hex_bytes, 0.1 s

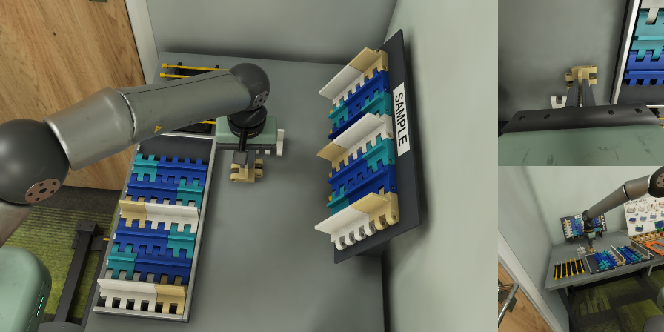R -2 831 540, 0 100 0, -100 0 3, 5. Base. Camera 1695, 0 84 54, 100 0 0

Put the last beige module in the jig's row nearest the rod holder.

8008007D9800800800FFF800800800
